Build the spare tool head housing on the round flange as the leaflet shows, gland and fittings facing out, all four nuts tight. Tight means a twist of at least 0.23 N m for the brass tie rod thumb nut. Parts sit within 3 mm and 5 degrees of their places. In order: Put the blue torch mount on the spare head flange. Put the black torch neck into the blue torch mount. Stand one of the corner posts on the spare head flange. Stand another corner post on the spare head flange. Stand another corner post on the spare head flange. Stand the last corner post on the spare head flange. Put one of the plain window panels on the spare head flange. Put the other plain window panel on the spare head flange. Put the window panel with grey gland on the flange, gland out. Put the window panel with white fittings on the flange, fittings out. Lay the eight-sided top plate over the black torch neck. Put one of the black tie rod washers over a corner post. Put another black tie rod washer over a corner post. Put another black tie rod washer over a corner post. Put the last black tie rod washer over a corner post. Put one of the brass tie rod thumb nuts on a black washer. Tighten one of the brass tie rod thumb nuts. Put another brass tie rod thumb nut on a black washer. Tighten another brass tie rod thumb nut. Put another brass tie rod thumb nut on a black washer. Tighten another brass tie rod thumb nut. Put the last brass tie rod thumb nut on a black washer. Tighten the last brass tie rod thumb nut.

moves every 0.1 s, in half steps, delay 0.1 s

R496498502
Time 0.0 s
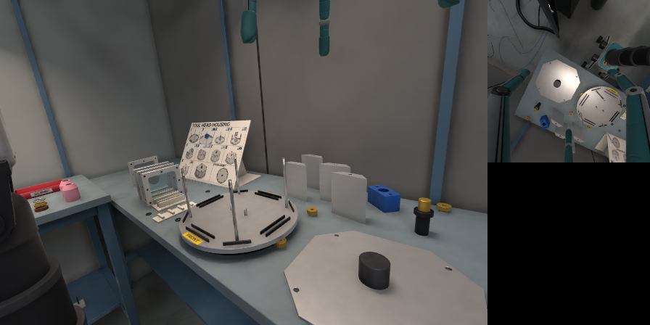C514 R526480319500600500428500570175t500404700i583548700m417548700e502418234

R498498500
R504498500502500500500
R514502498504500500500
R528506497508500500500
R544512497512500500500
R558518497516500502500
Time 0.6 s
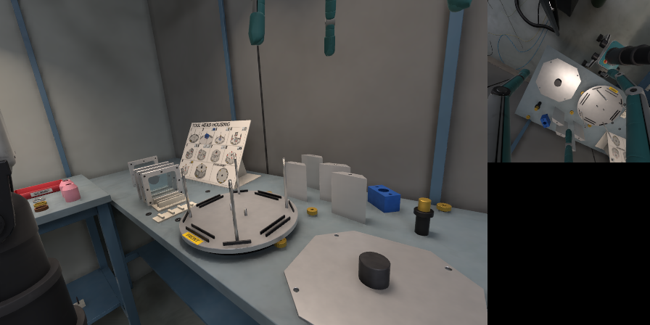C514 R529481319499600502428498570175t500404700i583548700m417548700e503420233

R570528497518500502500e520594486
R578540502520498504500e526606495
R586552510520496504500e534618507
R590564520520494504500e542624521
R589576534518490504500e547628535
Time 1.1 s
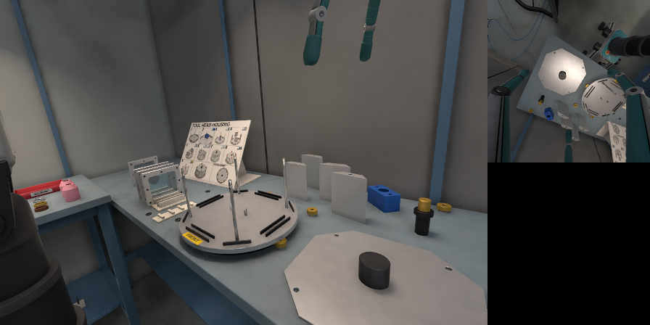C514 R545490319496599517428485567175t500404700i583548700m417548700e508442232

R587586552516484504500e549622555
R581592572514480504500e554616579
R570594593510474504500e556604597
R560594615508470502500e558594617
R549588633504464500500e555578631
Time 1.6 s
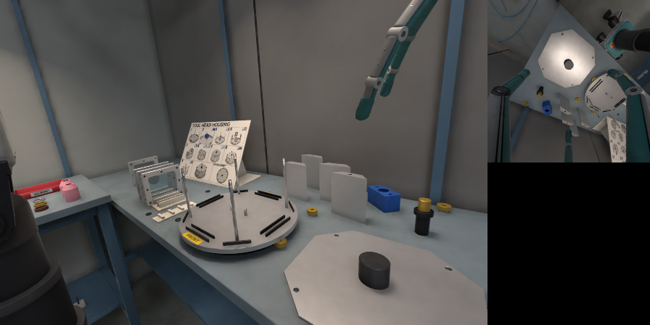C514 R561507333488596525420476555175t500404700i583548700m417548700e519466248

R537578647500460496500e553560645
R527564655496458492500e549540655
R517546658492456490500e543520661
R509530656490456486500e535502661
R503512650488456484500e527484657
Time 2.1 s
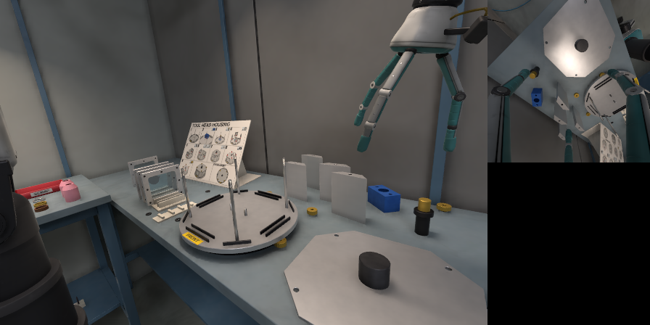C514 R567521362484597519407479531175t500404700i583548700m417548700e529474278

R501498640486458482500e519470650
R499486626486462480500e511464638
R498478610486466480500e505458624
R498472594486470480500e498460606
R496470576486474482500e496456592
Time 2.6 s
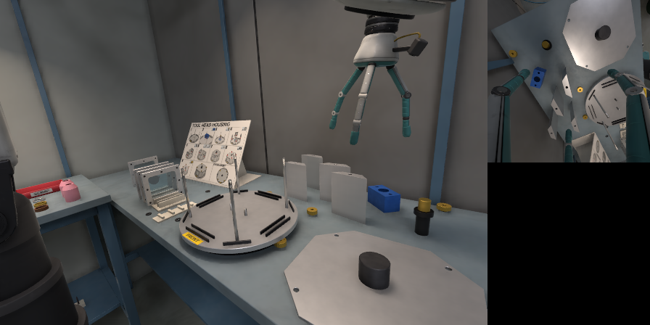C514 R569520384491599507401490509175t500404700i583548700m417548700e532469301

R497472560488480484500
R497476542492486488500
R497482526496490492500
hold
hold
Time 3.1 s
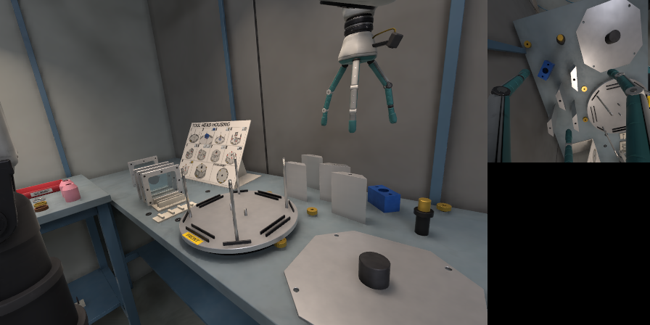C514 R569516394499600500400499497175t500404700i583548700m417548700e531462315

R498496502500500498500
hold
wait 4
R494496500
R492494498
hold
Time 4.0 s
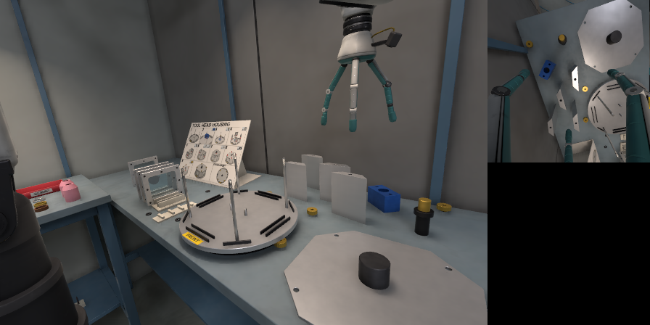C514 R569515394500600500400500497175t500404700i583548700m417548700e531462315

hold
hold
R496498500
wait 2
R496490498t500505500i496498500m504498500
R496486496t500510500i491495500m509495500
R492486498t500512500i490494500m510494500
R490492500t500511500i491495500m509495500
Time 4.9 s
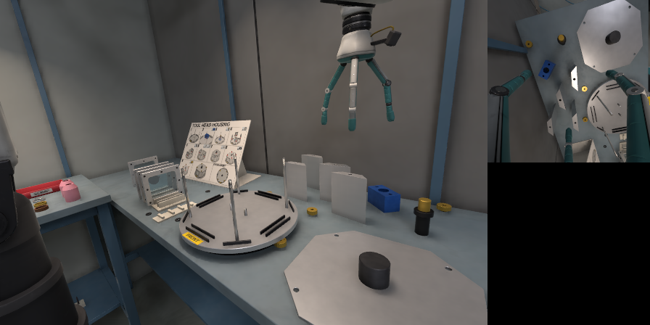C514 R569515394500600500400500497167t500410700i578545700m422545700e531462315

R494500502t500511500i491495500m509495500
R500506502t500511500i491495500m509495500
Rt500511500i491495500m509495500
R500504500t500511500i491494500m509494500
Rt500511500i490494500m510494500
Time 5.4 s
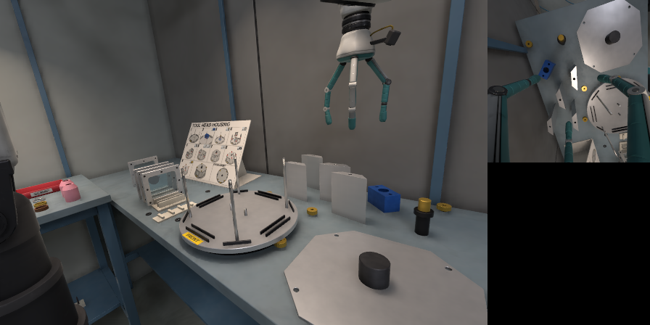C514 R569515394500600500400500497127t500431700i561535700m439535700e531462315

Rt500511500i490494500m510494500
Rt500511500i490495500m510495500
Rt500501500i499499500m501499500
Rt500511499i486492499m514492499
Rt500504500i497498500m503498500 B502497500
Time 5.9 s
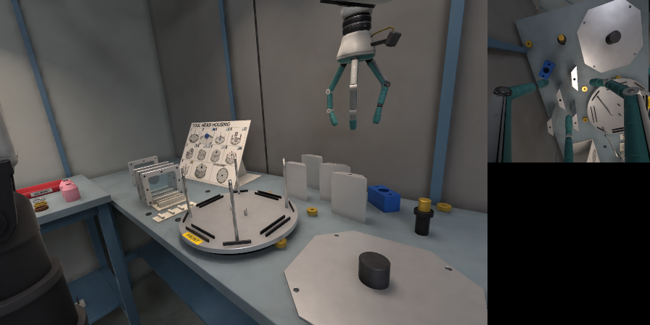C514 R569515394500600500400500497098t500445700i549528700m451528700e531462315

Rt500502500i498499500m502499500 B507487500
B515473500
Rt500499500 B522461500
B524456499
B522460499
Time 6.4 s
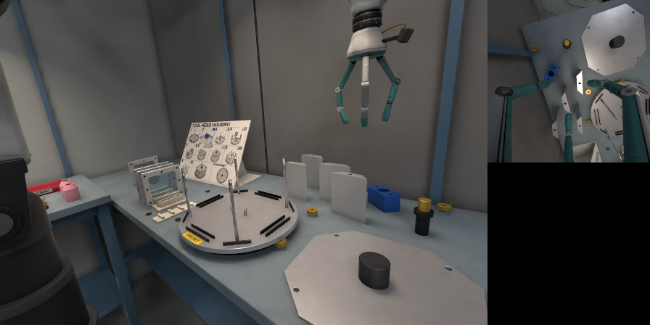C514 R578515393501600500400501497089t500449700i544525700m456525700e542462312

B517471500
B509487500
hold
hold
hold
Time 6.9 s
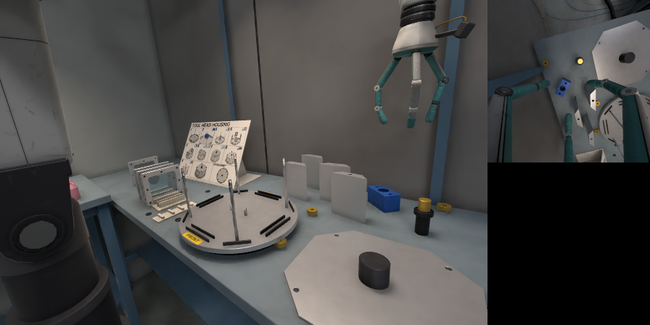C514 R594516386499600501400499497089t500449700i544525700m456525700e555462309

hold
hold
hold
hold
hold
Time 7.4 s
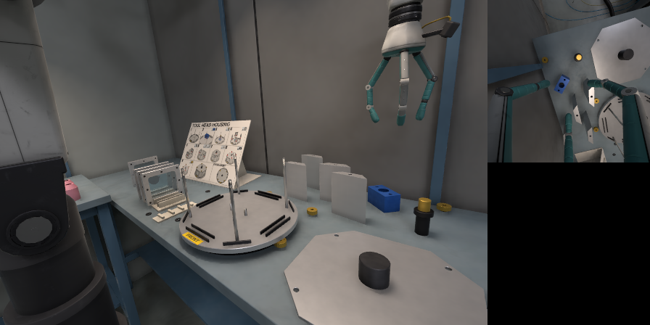C514 R593515388500600500400500497089t500449700i544525700m456525700e555462309

hold
hold
hold
hold
hold
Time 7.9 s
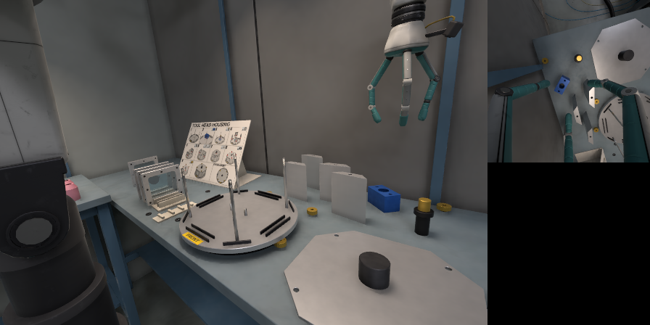C514 R593515387500600500400500497089t500449700i544525700m456525700e555462308

hold
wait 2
R496520504
R494548512
R492590524
R491622534
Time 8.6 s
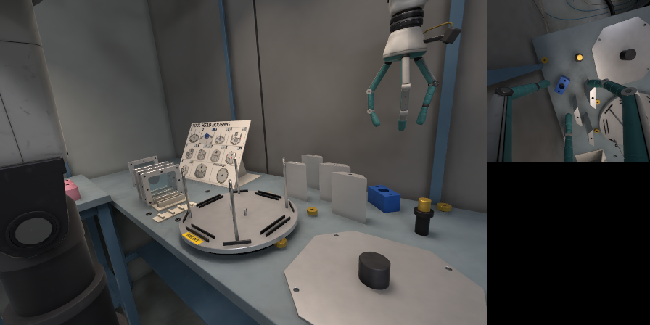C514 R593519388500600500400500497089t500449700i544525700m456525700e555463309

R491646542
R493656546
R491654546
R491642544
R493612536
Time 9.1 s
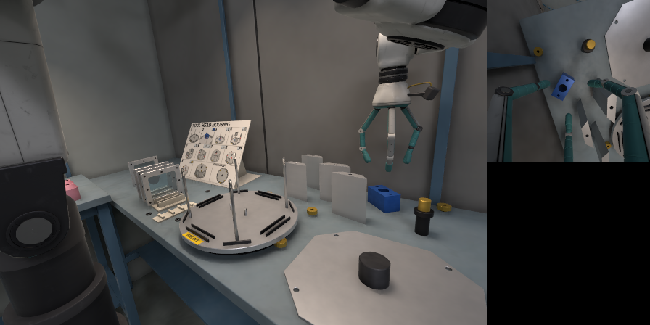C514 R592548397499600500400499497089t500449700i544525700m456525700e551474316

R493576526
R496544514
R496522508
hold
hold
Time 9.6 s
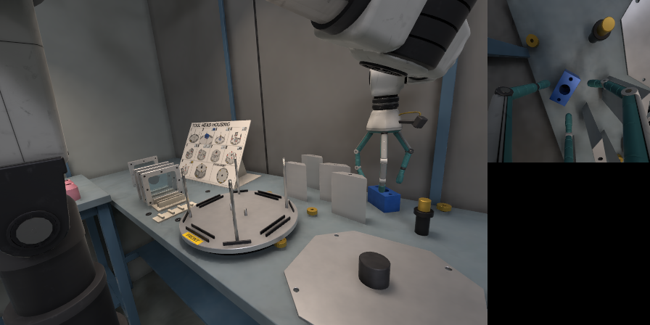C514 R592561401500600500400500497089t500449700i544525700m456525700e548479323

R496500500
hold
hold
hold
R498510500500496500500
R498526500
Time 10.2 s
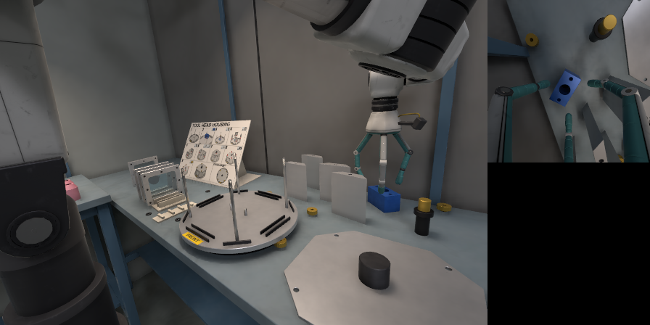C514 R592561401500600500400500497089t500449700i544525700m456525700e547480323

R498540500500496498500
R496544500
R496536500500498498500
R496524500
hold
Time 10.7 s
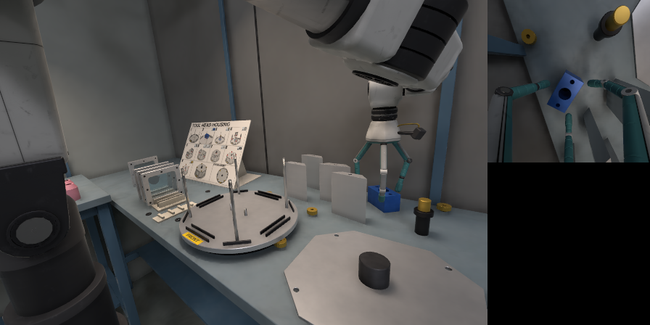C514 R592568401500600500400500495089t500449700i544525700m456525700e546482325

hold
hold
hold
Rt500503500i498499500m502499500
Rt500505500i496498500m504498500
Rt500505500i496498500m504498500
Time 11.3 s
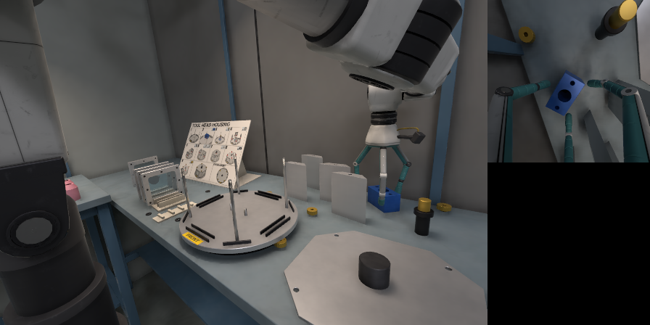C514 R592570401500600500400500495087t500451700i544525700m456525700e545483325

Rt500505500i496498500m504498500
Rt500505500i496498500m504498500
Rt500505500i496497500m504497500
Rt500505500i496497500m504497500
Rt500505500i496497500m504497500
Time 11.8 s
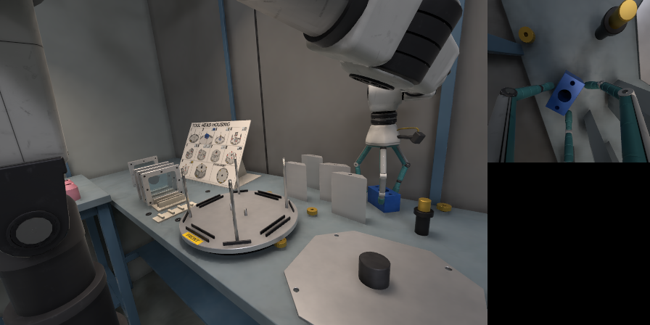C514 R592570401500600500400500495071t500459700i537521700m463521700e545483325

Rt500505500i495498500m505498500
Rt500505500i495498500m505498500
Rt500501500i495498500m505498500
Ri495497500m505497500
Rm505497500
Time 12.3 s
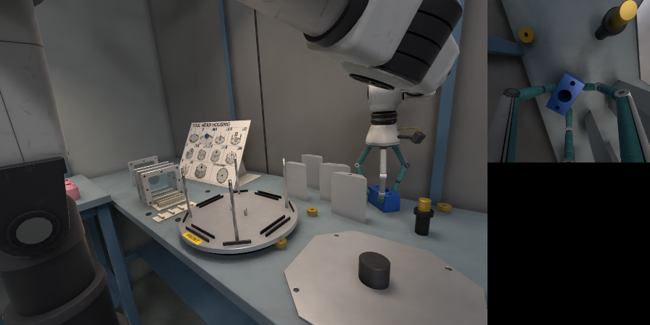C514 R592570401500600500400500495058t500463700i530518700m470518700e545483325

Ri495496500m500499500
hold
Ri495496500
Ri495496499
Ri495495499
Rt500501500i495495499
hold
Rt500502499i498497499m502498499
Rt500513497i486490495m515491496
Rt500524494i473482490m527484491
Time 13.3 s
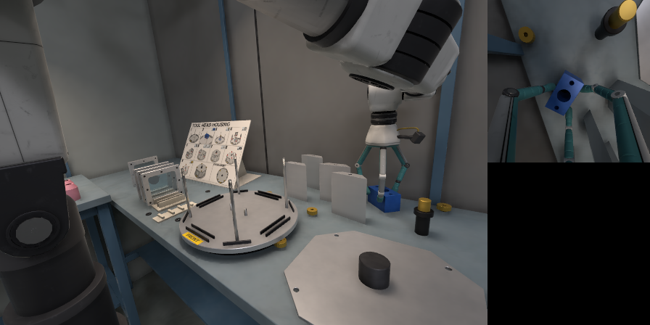C514 R592570401500600500400500495054t500462700i524516700m472517699e545483325

Rt500530492i467477486m532480488
Rt500531491i477478489m521480491
Rt500530492i488477492m509481494
Ri493476493m505480495
Ri494475493m504478495
Ri495474494m503478496
hold
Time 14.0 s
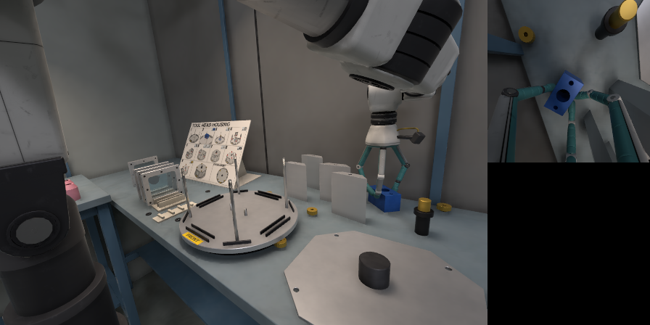C514 R592570401500600500400500495033t500463699i507513696m490513695e545483325

Ri497474494m502479496
R498494498i498474494m501478496
Rt500532491i499474494m500478496
Ri500474494m499478496
Ri501474494m497479496
hold
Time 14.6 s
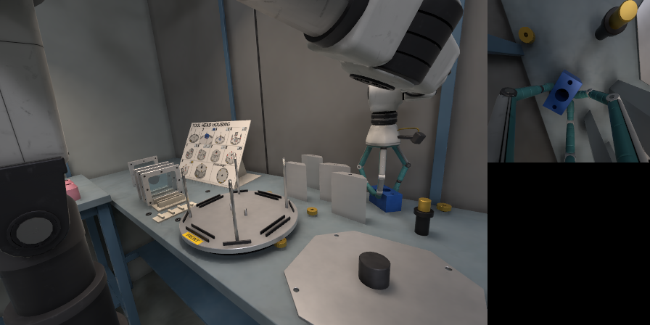C514 R592570401500600500400500495033t500460699i508511696m489510696e546483325

hold
R496486500i501476495m497479497
R496478498
R500462492
R502448480
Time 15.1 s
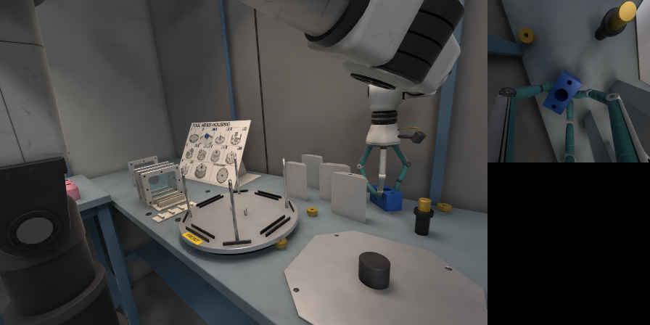C514 R592569401500600500400500495033t500459699i508510696m488510696e546482324

R505418462500496500500
R501392442500492500500
R489370428500482500500
R472364417500472500500
R442370415500466500500
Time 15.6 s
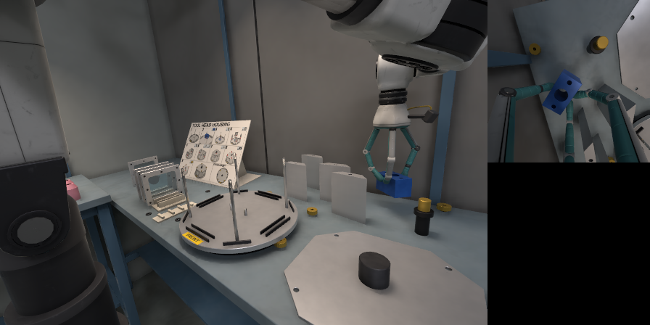C514 R593555394500600500400500491033t500459699i508510696m488509696e551478314

R414382416500462500500
R384404426498460500500t500535491i502476496
R359428435498460502500
R341454449498460502500
R333474463498460502500
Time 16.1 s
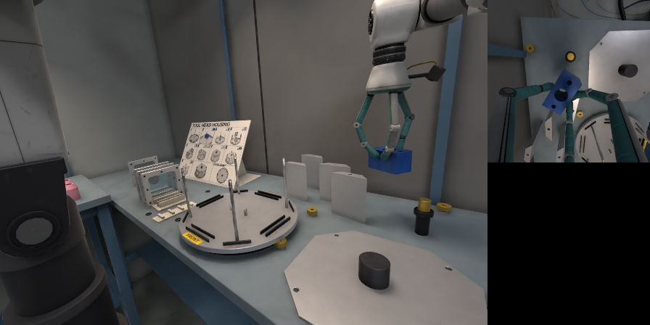C514 R578534379501600501405502467033t500459699i508510696m488509696e555472292

R326492474498460502500
R326506484498460502500
R326518496498460502500
R326528504500460502500
R330534512500464502500
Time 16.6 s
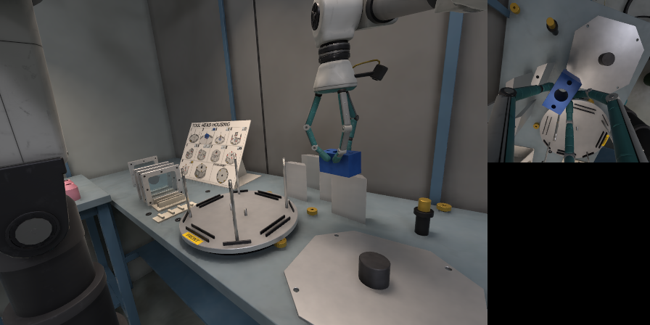C514 R546533374501600500417501444033t500459699i508510696m487509696e555475287

R332540521500470502500
R335546531500478502500
R339550539
R347554551
R353556561
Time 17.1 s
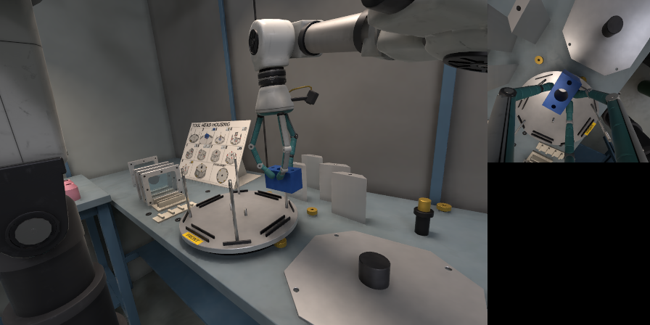C514 R514541378501600500430501429033t500459699i508510696m487509696e552483300

R371554571
R390550574
R423538562
R451524545
R473512527
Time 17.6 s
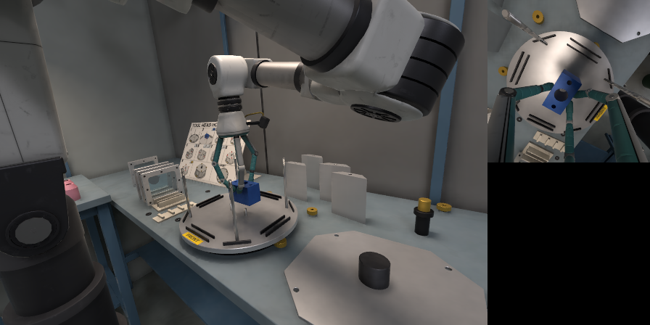C514 R489553392500600500430500428033t500459699i508510696m487509696e541494323

R486504514
R492500508
hold
hold
hold
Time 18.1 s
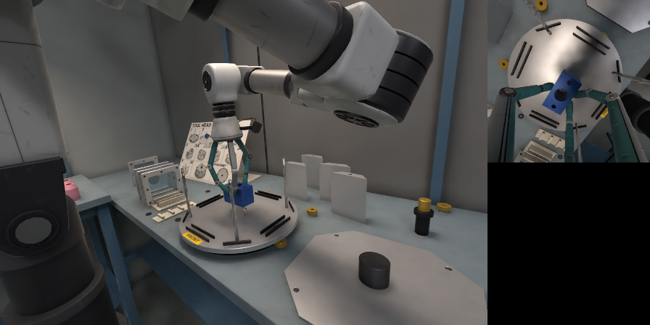C514 R487554395500600500430500428033t500459699i508510696m487509696e540495325

hold
Rt500536490i503477496m499480496
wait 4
R496498500
hold
hold
R496496498502498500500
R492496496504496500500
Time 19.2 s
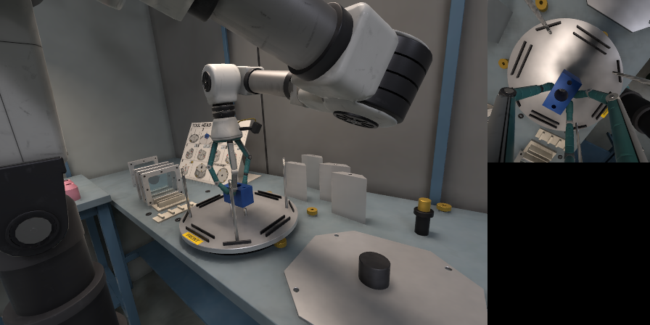C514 R487555395500600500430500428034t500460699i508510696m487510696e540495325

R490498492506494502500
R492502494
R494508496
R496510500
R496512500
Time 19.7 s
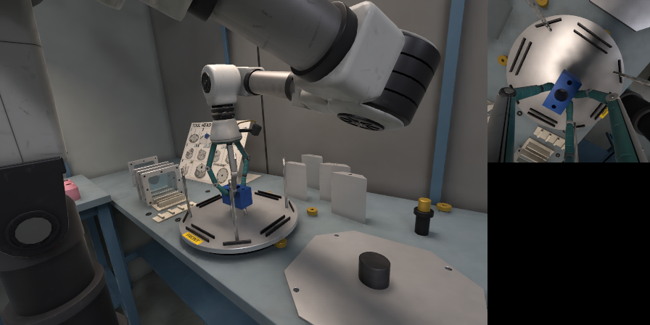C514 R486556394499600503432501427034t500460699i508510696m487510696e541495323

R498510500
R498510500
R498506500
hold
hold
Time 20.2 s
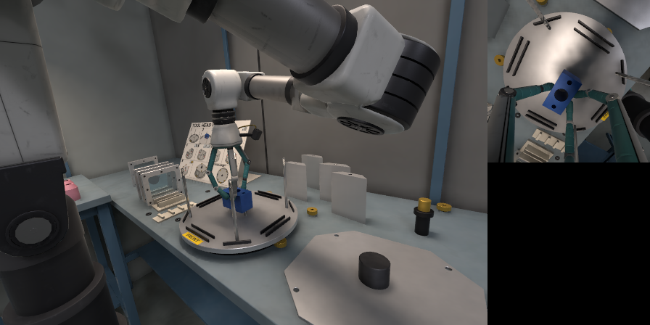C514 R486558394499600503432501426034t500460699i508510696m487510696e540497323

hold
R496498500
R496508500
R496518500
R498522500
R498520500
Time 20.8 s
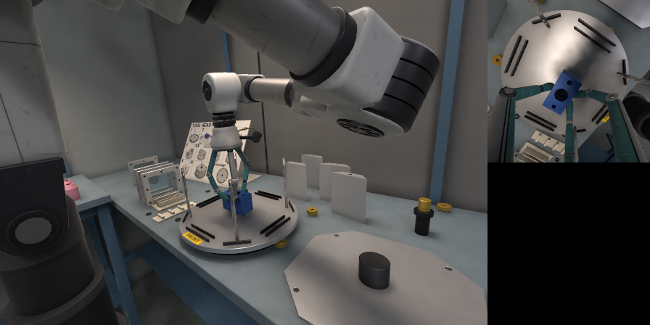C514 R486560394499600503432501427034t500460699i508510696m487510696e540497322

hold
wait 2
Rt500527494i498488497m503491498
Rt500509498i500494499m500495499
R496492500t500499500i501500500m499500500
R496484498t500498500
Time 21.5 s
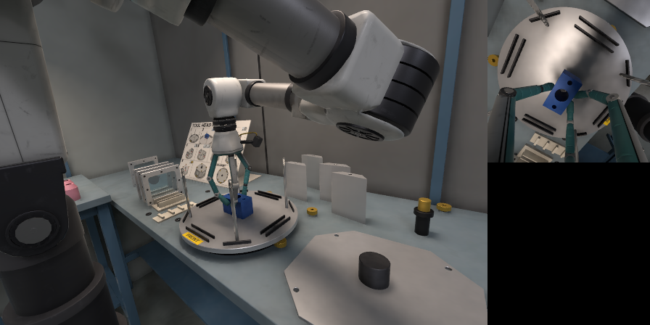C514 R486563394499600503432501427035t500459698i508511696m488511696e540498322

R498468500t500499500i502500500m497500500
R502452496t500499500i503500500m497500500
R522444478t500495500i509503501m492503501
R549444455500496500500t500489501i523509502m479510502
R583448430500490500500t500485500i529513502m475513502
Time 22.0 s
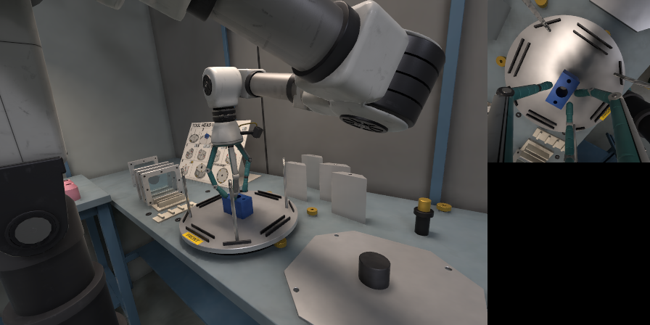C514 R487556393499600503432502426048t500453699i516514697m480513697e541496322

R612452410498484498500t500489500i523510501m481510501
R630458403498480498500t500496500i512505501m491505501
R640464401498478498500t500502501m496501501
R646468405498476500500t500504500
R652474411498476500500t500504500
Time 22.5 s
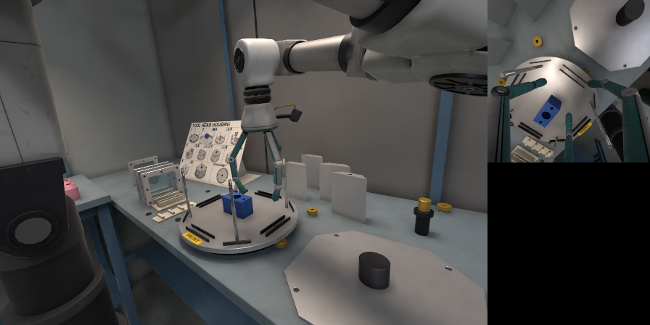C514 R510548376499600503441502419093t500442700i544526700m456525700e551487299

R658478419498476498500t500504500
R662484427498476498500t500504500
R665490437498476498500t500504500
R669496447498476498500
R673502464498476498500
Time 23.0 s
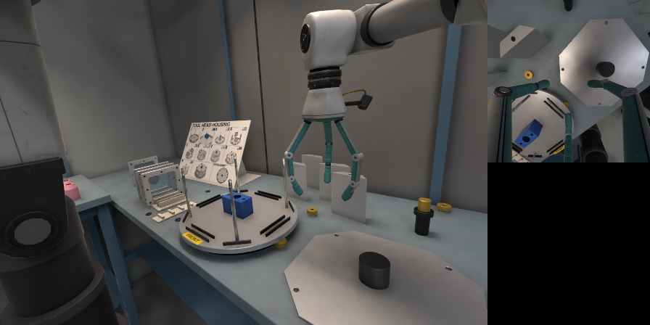C514 R541545361499600502455501411089t500449699i544526700m456525700e553477273

R674508478498476496500
R674518496498476496500
R672524514498476496500
R659530531500480496500
R643532543500484496500
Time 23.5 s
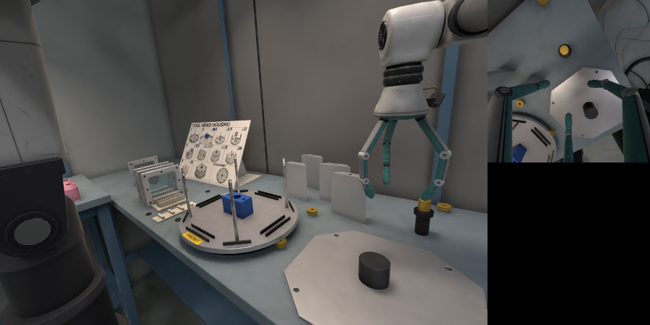C514 R579548359499600500471500404089t500449699i544526700m456525700e554474274

R607528542500490496500
R571522535
R538512523
R520504512
R508500506
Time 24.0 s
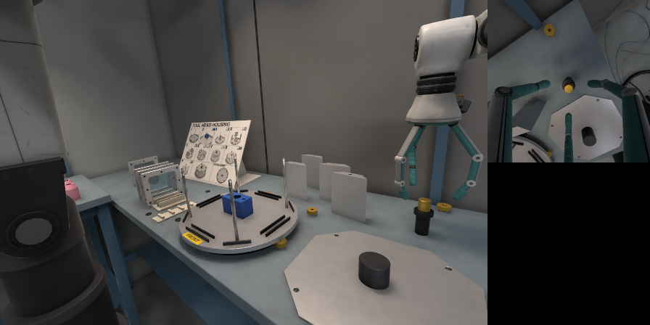C514 R594553365500600500475500403089t500449699i544526700m456525700e554476284

hold
hold
hold
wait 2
R496510500t500503500i498498500m502499500
R496524500500500502500t500508500i493495500m507496500
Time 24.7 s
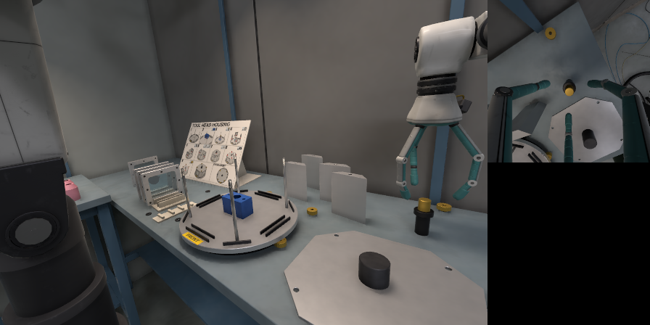C514 R595553365500600500475500403089t500449699i544526700m456525700e555476285

R496536500t500512500i490494500m510494500
R496540502t500512500i490494500m511494500
R496534502t500512500i489494500m511494500
R496522500t500503499i495497499m505498499
R496512500t500516497i480489495m520489495
